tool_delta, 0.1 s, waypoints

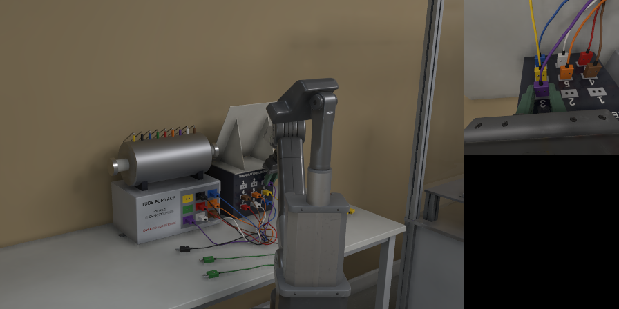R 161 635 1989, -29 87 40, -81 1 -59, 24. Base. Camera 781, 0 25 97, 100 -1 0

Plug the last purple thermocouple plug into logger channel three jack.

R497501502500500501476 B500500500
